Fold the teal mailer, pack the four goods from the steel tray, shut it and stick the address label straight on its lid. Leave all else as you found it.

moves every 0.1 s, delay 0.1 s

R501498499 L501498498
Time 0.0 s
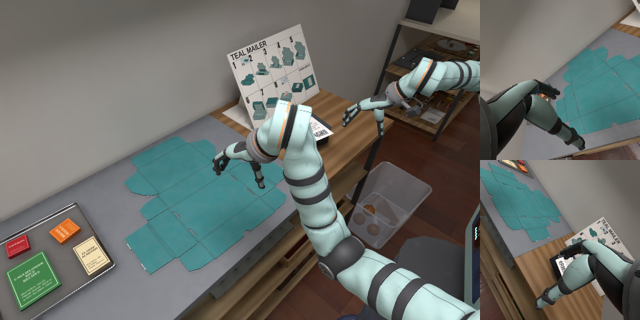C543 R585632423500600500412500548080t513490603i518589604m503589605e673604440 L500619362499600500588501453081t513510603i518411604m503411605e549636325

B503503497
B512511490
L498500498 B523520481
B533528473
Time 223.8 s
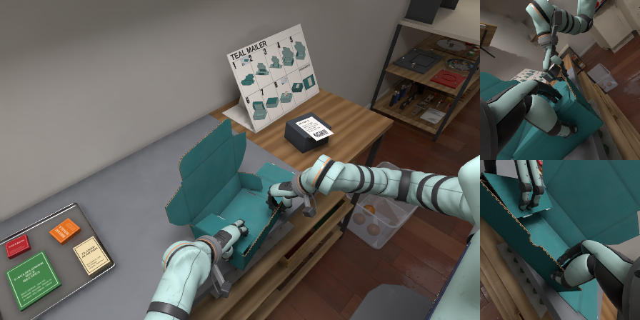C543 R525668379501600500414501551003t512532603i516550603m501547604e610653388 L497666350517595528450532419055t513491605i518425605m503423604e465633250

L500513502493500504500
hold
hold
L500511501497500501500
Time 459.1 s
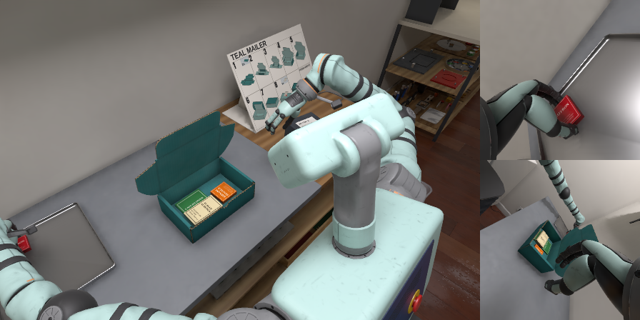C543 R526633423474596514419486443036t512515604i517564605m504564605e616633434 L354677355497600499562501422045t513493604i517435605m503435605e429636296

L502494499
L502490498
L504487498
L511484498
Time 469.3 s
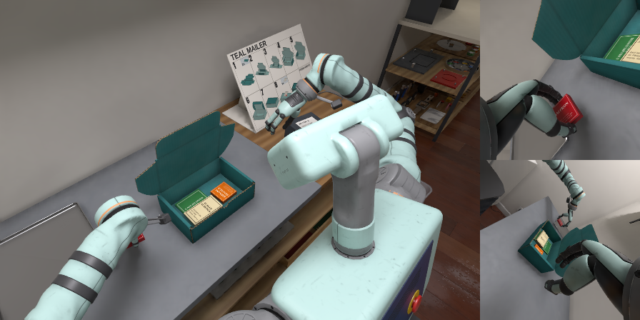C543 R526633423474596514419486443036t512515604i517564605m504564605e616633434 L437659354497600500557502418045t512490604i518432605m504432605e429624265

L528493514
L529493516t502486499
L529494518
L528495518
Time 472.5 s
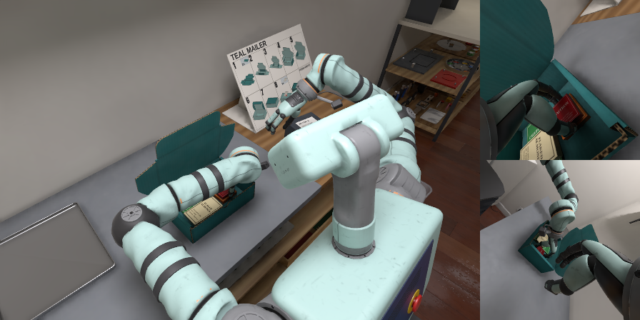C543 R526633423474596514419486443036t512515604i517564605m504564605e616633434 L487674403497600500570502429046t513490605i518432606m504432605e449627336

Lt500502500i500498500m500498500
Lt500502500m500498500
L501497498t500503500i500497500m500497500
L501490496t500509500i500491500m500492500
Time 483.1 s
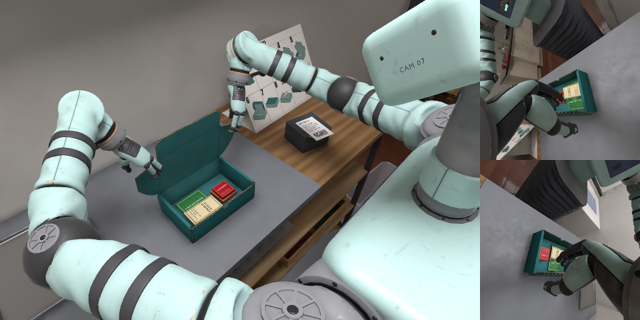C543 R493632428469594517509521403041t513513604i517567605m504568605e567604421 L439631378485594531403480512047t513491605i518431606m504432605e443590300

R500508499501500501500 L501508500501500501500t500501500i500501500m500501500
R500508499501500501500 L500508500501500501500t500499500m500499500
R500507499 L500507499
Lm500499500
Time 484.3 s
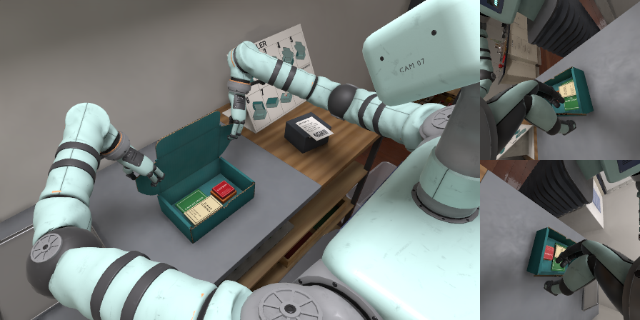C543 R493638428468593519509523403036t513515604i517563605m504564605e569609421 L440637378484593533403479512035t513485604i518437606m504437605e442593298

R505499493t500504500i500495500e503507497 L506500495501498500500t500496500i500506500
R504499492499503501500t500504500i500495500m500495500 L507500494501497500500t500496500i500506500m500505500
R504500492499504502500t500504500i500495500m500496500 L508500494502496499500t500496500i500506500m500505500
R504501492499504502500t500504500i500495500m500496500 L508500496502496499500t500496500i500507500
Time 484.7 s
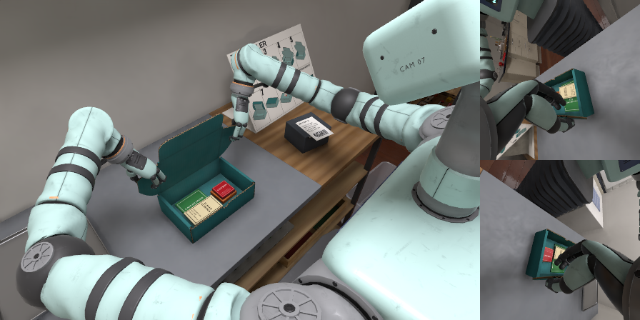C543 R495638425467592520505523403026t513519605i517557605m504558605e572613420 L442638376482592534403478508025t513481605i518445606m504442605e441594294

R503499493499504501500t500502500i500495500m500495500 L508499497501496498500t500495500i500507500m500505500
R502499492497506501500t500499500i500495500 L508500498501494497500t500495500i500507499m500505500
R502500492497508502500i500495500m500495500 L507500498502492497500t499500500i500507499m500505500
R501500493497508502500i500495500m500495500 L507499498502492497500t500501500i500506500m500505500
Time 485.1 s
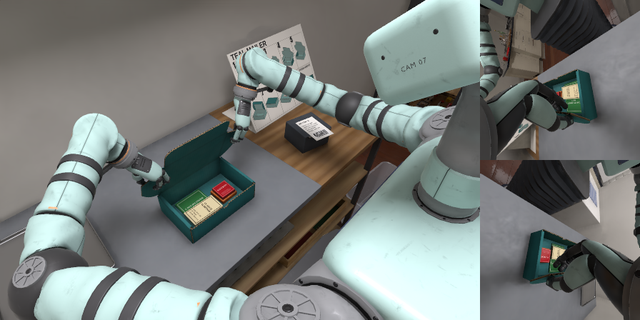C543 R496639422467592520496520402020t512520605i517551605m504553605e575616420 L445638375482592534402481499014t513477605i518453605m504448605e440596290

R501499494497507502500i500495500m500495500 L506499498501493497500t500498499m500501500
R501498496498505501500i500495500m500495500 L504499499501495498500t501491499i500501499
R501499499i500494500m500495500 Lt501488497i499503497m500500499
Rt501506499i500498499m500500499 Lm500501499
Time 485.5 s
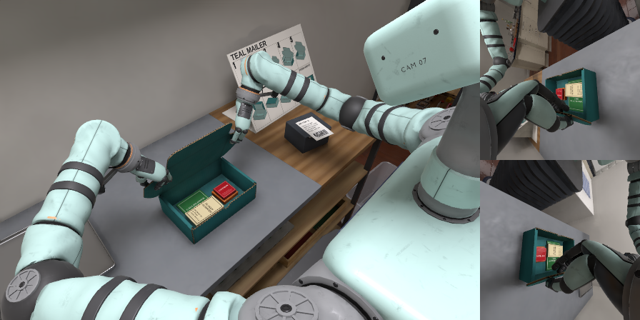C543 R496639420467592520487517402016t512518605i517545606m504547605e577617420 L447639374482592534402485490010t512476605i518458605m504449605e440597288

Rt501512498i500496498m500500499 Lt501490498i500503498m500505499
Rt502517496i500495496m500499498 Lt502491498i500503499m500507498
Rt501510498i500498498m500498499 Lt502490498i500504499
Rt501506499i500499500m500496499 Lt502488497m500507497
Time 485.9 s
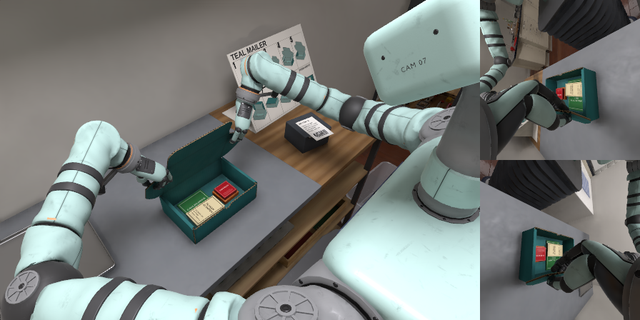C543 R496639420467592520487516402006t513525604i517539603m504548605e577617420 L447639375482592534402485490005t512473604i517461603m504450605e440597288

Rt501506499i500500501m500495499 Lt502487496i500504498m500507497
Rt501507498i500498500m500494498
Rt501509498i500497499 Lt502487496
Rt501511497i499497498
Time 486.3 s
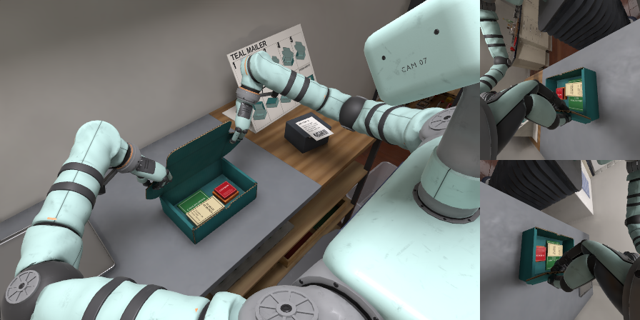C543 R496639420467592520487516402006t512524604i517539603m504547605e577617420 L447639375482592534402485490003t512472604i518462603m504450605e440597288

Rt502512496i499497498m500494497 Lt503486495i499504498m500508496
Rt503520493i499493496m500491496 Lt504478491i498509495m500511495
Rt503523491i500491495m500490495 Lt504475489i498511494
Rt503523491i499490495m501489494 Lm501512494
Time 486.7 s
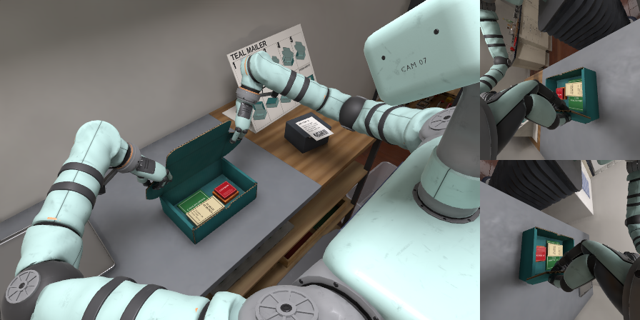C543 R496639420467592520488516402002t512526603i517536602m503547605e577617420 L447639375482592534402485490002t512471604i518462603m503451605e440597288

Rm501488494
Rt504523491i499490495
Ri499490495 Lt505476490m500511495
hold
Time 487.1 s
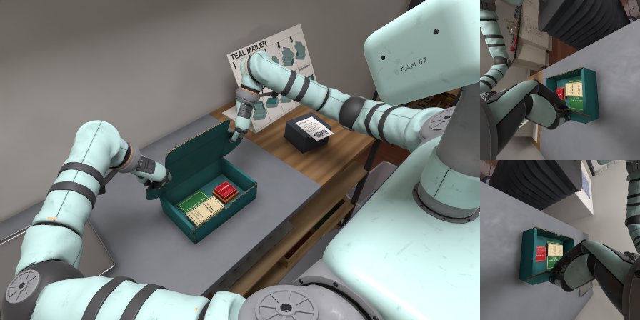C543 R496639420467592520488516402001t510527603i517535602m502545605e577617420 L447639375482592534402485490001t512470604i518463603m504452605e440597288

hold
hold
hold
hold
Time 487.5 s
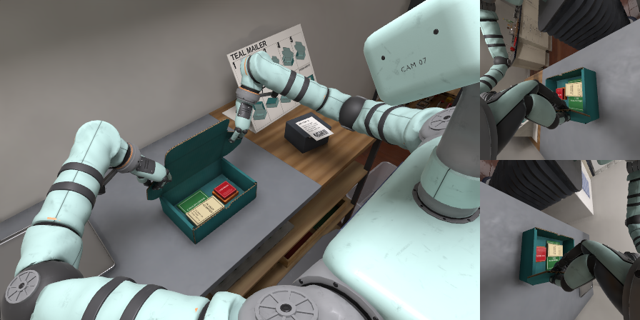C543 R496639420467592520488516402000t510527603i517535602m502545605e577617420 L447639375482592534402485490000t512470604i518462603m503452605e440597288

hold
Rt506524491i499490495m502489495
hold
Lt506476489i498511494
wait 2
R501499498499503501500 L503499499501497499500
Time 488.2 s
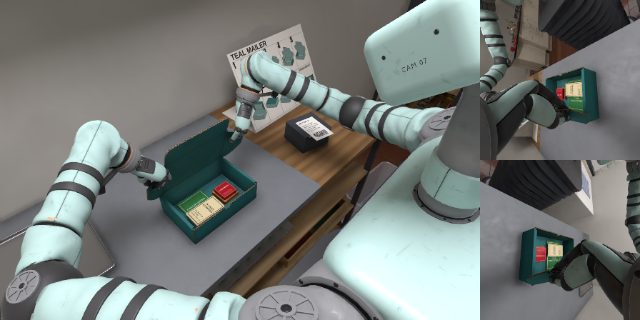C543 R496639420467592520488516402000t510527604i517534603m502544605e577617420 L447639374482592534402485490000t512470604i517462603m503452605e440597288

R502500497498506503500 L505500499502493498500
R502500495498508503500 L506500498503491498500
R502500495498509503500 L507500499503491498500
R501500495498510504500 L507499499503491497500
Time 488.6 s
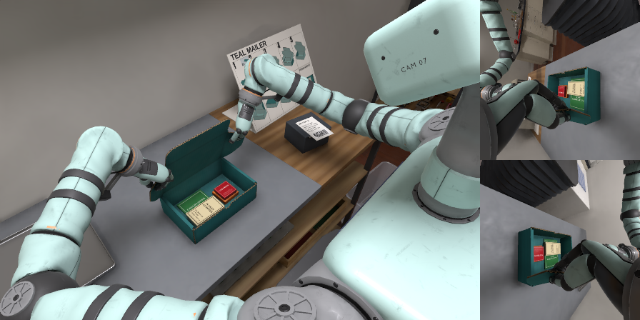C543 R496640419466592521476513404000t511526604i517534602m502544605e580620419 L449639374481592535403488478000t512470604i517462603m503453605e440598284

R500500494497510504500 L508499498504490497500
R500500494497510504500 L508499499504489497500
R499500493497510504500 L508500500504490496500
R499500493496510504500t507525490i499490494 L508500501504490496500
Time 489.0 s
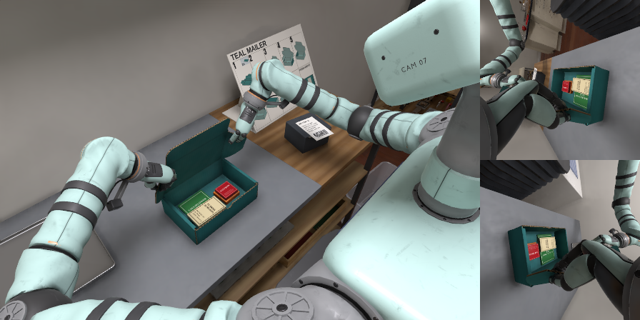C543 R496640417464590523461508408000t511526604i517534602m502542604e584625417 L451640373479591537407494463000t512471604i517463603m503454604e439600279

R498500493496510504500 L509500501504490497500t507475488
R498500493497510504500 L509500501504490497500
R497500493497510504500t506526489m501495496 L509500502504490496500
R497500493496510504500 L509500503504490496500
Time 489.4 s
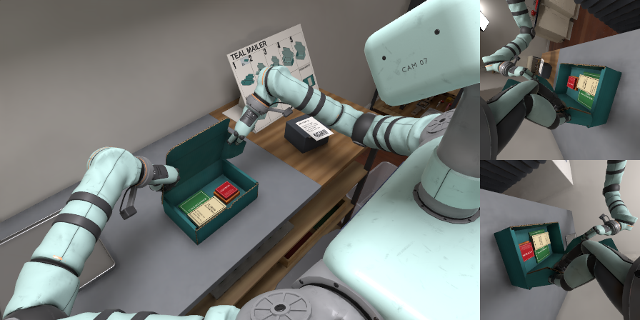C543 R495640415463590524447501415000t512526604i517535603m503540603e587629415 L454640374478590539414501449000t513471604i517463603m503456603e439602275

R497500494496510504500i499488493m501497498 L508500503504490496500
R497499495497510504500e501513491 L508500504504490496500
R497499495497509504500t503524490i499486491 L507499504504491497500
R497499496497508504500 L506499504503492497500t505476489i499513493m501505497
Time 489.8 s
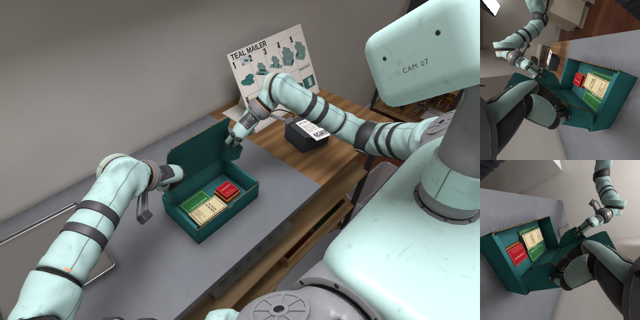C543 R494640413461589525435493424000t513527604i517536603m504539602e588634412 L457640375477589540423508437000t514470604i517461604m503457603e439603273

R497499496498508504500i499485491m500499500 L505499504503492497500
R497499496498507503500 L504498503503493498500
R497499496498506502500 L504498502503494498500i499515492m500502499
R498499497499503502500
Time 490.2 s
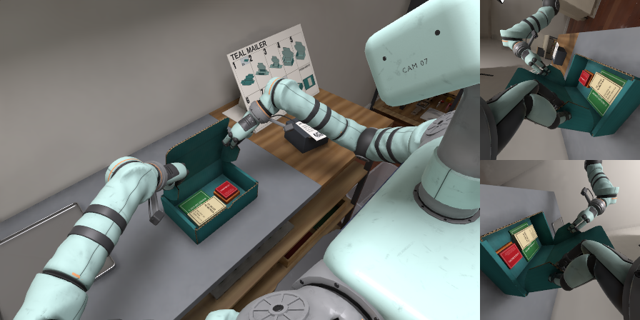C543 R492640412461588526428488432000t513527604i517537603m503539603e589637410 L458640377476588541430514430000t515470604i517460604m504458602e440605273

L502499501
hold
R500499499500500500500 Lt502477490i499516491
hold
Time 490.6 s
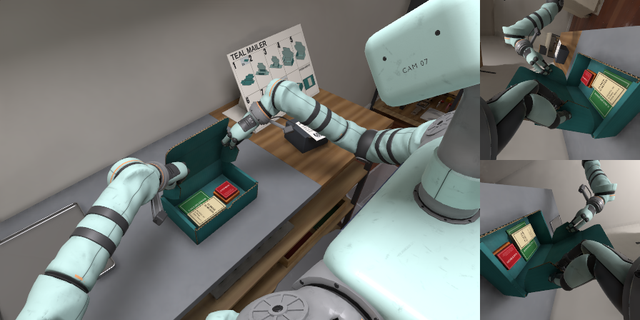C543 R492640412460588527427487433000t513527604i517537603m503539603e589637409 L458640377476588541431514429000t515470604i517460604m504458603e440605273

R500499498t503524490i499484490m500499500
hold
R502501497501500502500 L502500498502500502500
R504503496503500503500 L504503496504500504500e500502495
R505504495505499504500 L505504495505500505500i499517491m500501500
R504504494506499506500 L505505494506500505500
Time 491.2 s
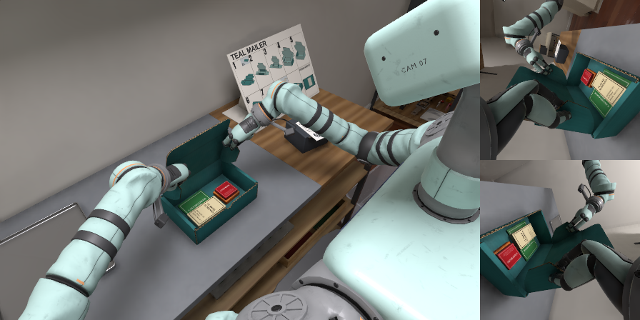C543 R493641411457586529427487433000t513527604i517536603m503539603e591640407 L459641376472585545431514430000t515469604i517460604m504458603e440606271

R505505493507500507500 L506506494507500506500
R506505492508500507500 L507507493507500507500
R506506492508499507500e511516480 L507508493508500508500t502477489i498518489
R506507492508499508500i498483490m501500500 L507509494508500508500
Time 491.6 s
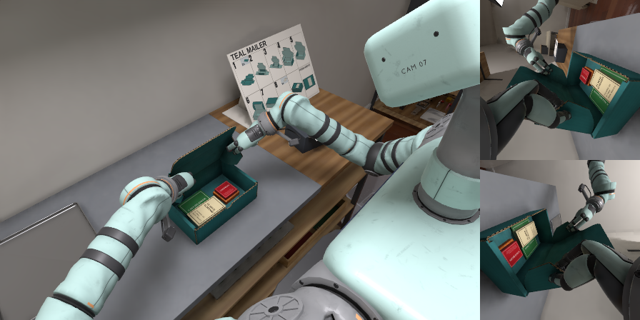C543 R495643409449577538429487431000t513527604i517536603m503539604e596646400 L461644374465577553429515431000t514469604i517460605m504458603e442613265

R506508492509500508500 L507510494508500508500
R506509492509500509500 L506511494509500509500
R505509493509500509500 L506511494509500509500
R505510494509500508500 L506511495509500509500t502477490m499500500
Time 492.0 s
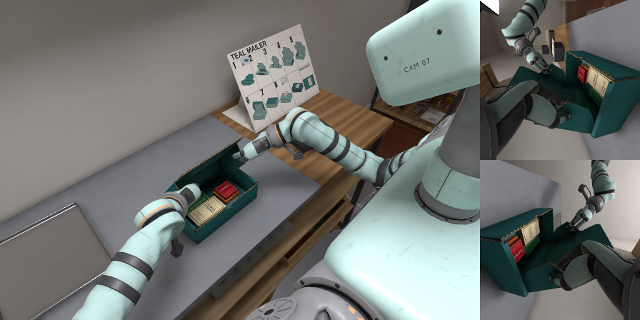C543 R497647406440565547430486430000t513527604i517536603m504540604e603653390 L463648372456565562428515433000t514470604i518460604m504458603e448623259

R504510494509499508500 L505512495509500509500
R504510494509499509500 L504512495509500509500
R504510494509500508500t502523491i498483489m500496497 L504512497508500508500
R503509494509500507500e511507480 L503511498508500508500
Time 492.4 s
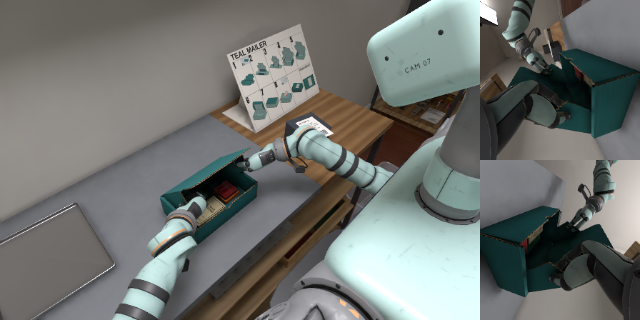C543 R499651405433550554432487428000t513527604i517536603m504540604e610657382 L465652370448550570426514435000t514470604i518460604m503458603e455633254

R502509495508500507500 L503511498507500507500
R502508496507499507500 L503510498506500506500
R502507497506499506500t502524490m500499499 L502509498506500506500t502477490i498517490m501503498
R502506497505500505500 L502508499505500505500
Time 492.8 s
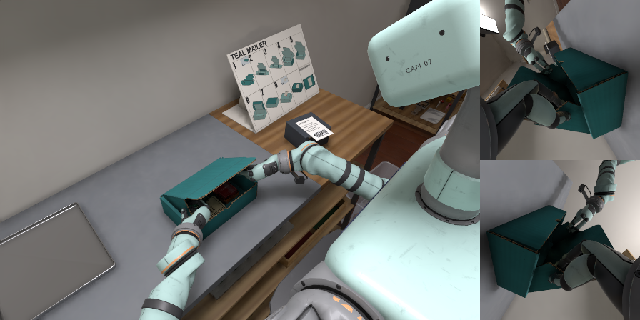C543 R500655403428537559434488426000t513526604i517536603m504538602e614658377 L466656369444537574424514436000t514470604i518460604m503458603e463640251

R501503498 L501505499503500504500
hold
hold
hold
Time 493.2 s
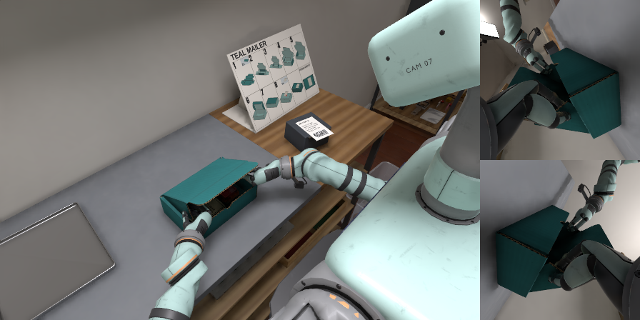C543 R500656403427533560434488426000t512526604i517536603m504539602e615658376 L466657369443532576424513437000t513470604i517460604m504458603e465642250

L501498499
hold
hold
hold
Rt501517494i499487492 Lt501484494i499512494m500502499
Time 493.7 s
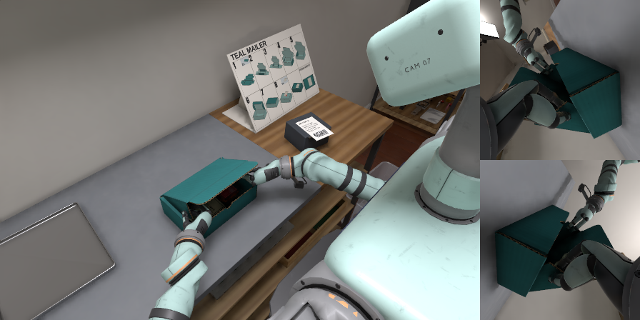C543 R500656403427533560434488426000t512526604i517536603m504539602e616658376 L466657369443532576424513437000t513470604i517460604m504458603e465642249

Rt500505499i500496498m500499500 L500500500t500495499i500504499m500501500
Rt500499500i500501500m500501500 Lt500501500i500499500m500499500
Rt500499500i500502500m500502500 Lt500501500i500499500m500498500
Rt500499499i500502500m500503500 Lt500501500i500497500m500497500
Rt500499499i500503500m500503500 Lt501501499m500497500
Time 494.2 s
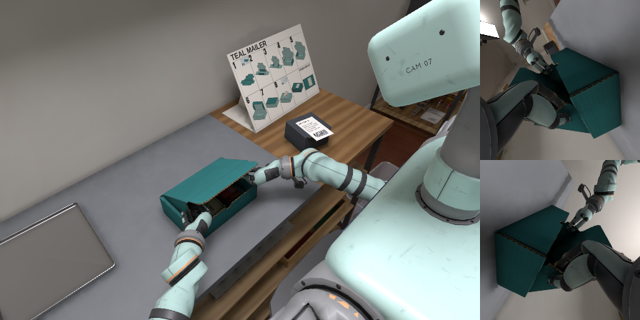C543 R500656403427533560434488426003t512523605i517537603m504540602e615658376 L466657369443532576424512437002t513473604i517459604m504457603e465642250

Rt501496499i500510501m500509501 L501499500t501505499i500491500m500493500
R501499499t501491500i500517502m500515502 Lt501511500i500485501m500487502
Rt502490500i500517502m500516502 Lt501512500i500484501m500487502
Rt501496501i500514502m499512502 Lt500507501m499490502
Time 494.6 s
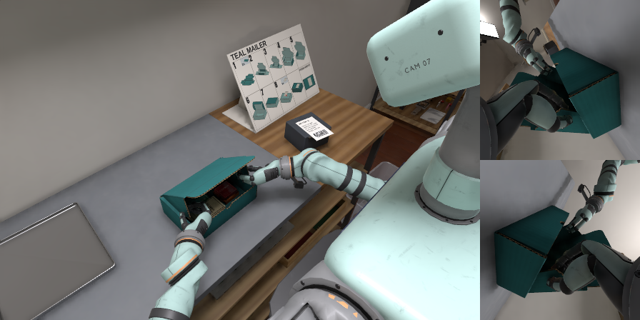C543 R500656403427533560434488426021t512517604i517549604m505551604e615658376 L466657369443532575424512437020t513480604i517448605m504447604e465642250

Rt500501501i500508501 Lt499500500
Rt500505500 Li500498500
Lm500499500
hold
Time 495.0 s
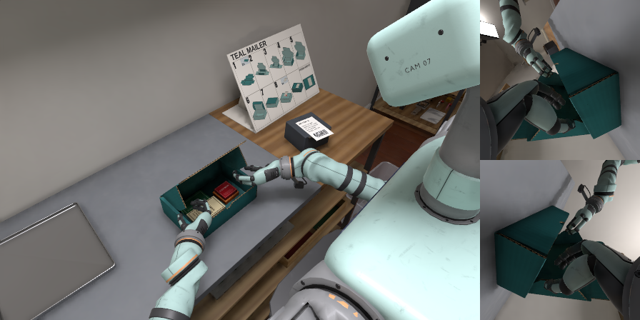C543 R500656403427533560434488426030t513517604i517560606m504560605e615658376 L466657369443532575424512437030t513483604i517440605m503440605e465642250

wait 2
R502498499 L502498498
R507496495 L508495491
R512493491 L514492484
R515492489 L515491481
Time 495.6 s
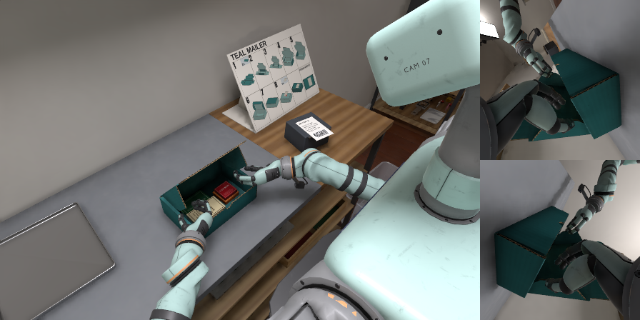C543 R502656402427533560434488426029t513518604i517560606m504560605e618658375 L468656366443532575424512437030t512482604i517440605m504440605e467642246

R517493488 L511492480
R518494487 L501494479
R519494487 L491496476
R520494486e519497485 L484496473
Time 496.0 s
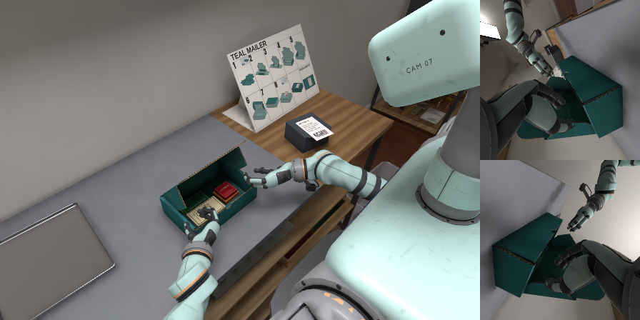C543 R509653397427533560434488426029t513518604i517560606m504560605e625657370 L470654357443532575424512437030t512482604i517440605m504440605e468639237

R520495486500500501500 L482496474499500499500
R515496489496501502500 L485495482496498497500
R510498493491501503500 L488494491492497494500
R507499495489501504500 L488493499489497493500
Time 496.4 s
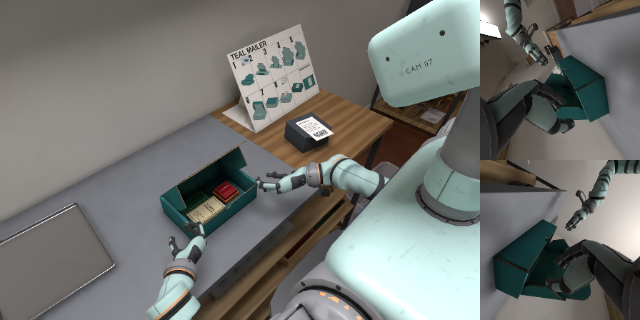C543 R517651391427534559434484427029t513518604i517560606m504560605e632655365 L464653348443537573425512435030t512482604i517440605m504440605e463628230

R507499495488502504500 L486492504487497492500
R506499495487502504500 L484492507486496491500
R505498494488502504500e505499489 L483492508486496491500
R505498494488502504500 L483492511487496491500
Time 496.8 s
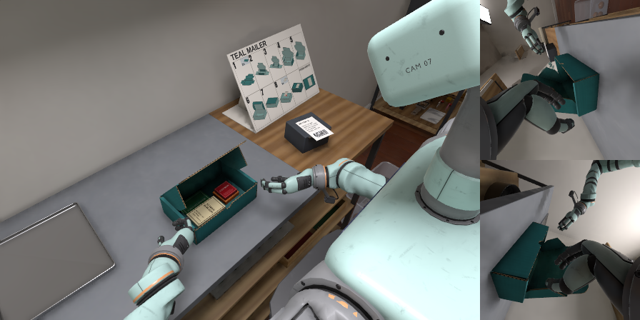C543 R519652389426541554433467434029t513518604i517560606m504560605e635655361 L457651349445558561430508429030t512482604i517440605m504440605e450615238

R505499494488502505500 L483492513487496491500
R504500495488501505500 L484493514486496492500
R503500495488501504500e503500493 L485494515487497492500
R502500495489502504500 L485495517488499490500
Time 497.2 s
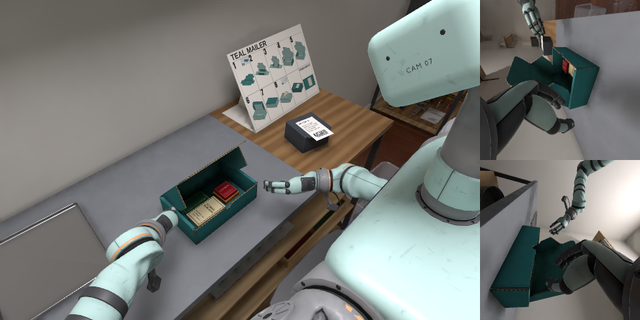C543 R521652386425545548434451443029t513518604i517560606m504560605e637654358 L449649354451575544435502424030t512482604i517440605m504440605e442604250

R501500495489502504500 L486496518489500489500
R501501494489502504500 L487497521490501489500
R501501494489501504500 L488499523490501489500
R499501495490501503500 L488499525491501489500
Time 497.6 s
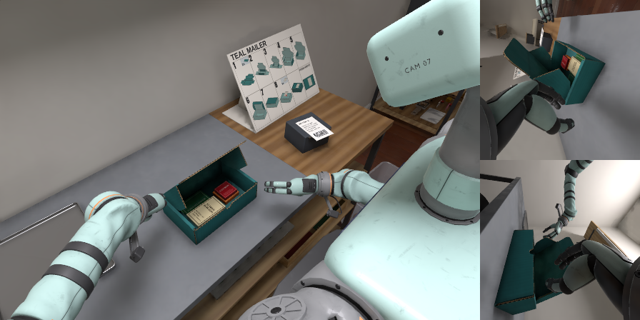C543 R521653384424549542436438455029t513518604i517560606m504560605e638654355 L443649363464588531435500424030t512482604i517440605m504440605e439599264

R498502496490501503500 L488499526491501490500
R498502496491502503500 L489501525492500491500
R498502496491502503500 L491502525492500491500
R498502496492501503500 L492501524493500492500
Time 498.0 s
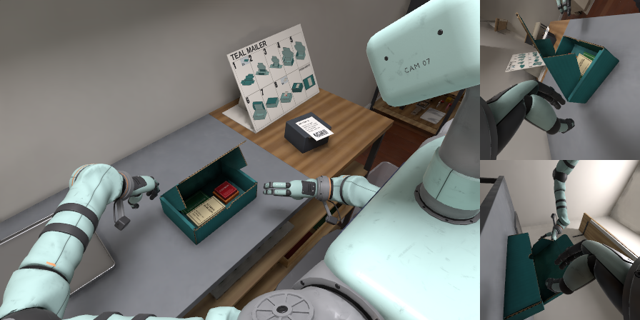C543 R520654382422551537438430466029t513518604i517560606m504560605e637654352 L438650374479596519434501425030t512482604i517440605m504440605e439600281

R498501496493501503500 L493501521494500493500
R499500498 L497500512
R500499499499500500500
hold
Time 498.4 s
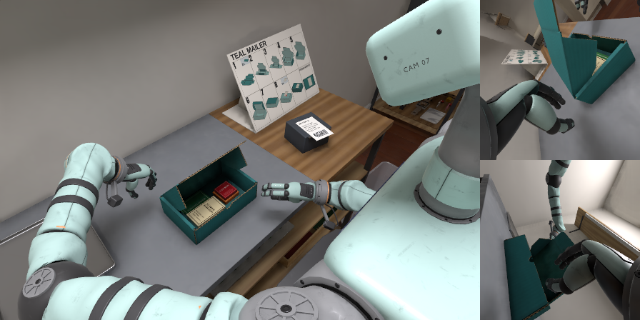C543 R519655381421552533439425473029t513518604i517560606m504560605e637655352 L435651381488599512434501425030t512482604i517440605m504440605e442601291

hold
R501499499
hold
Rt505502501i501505500m500501500
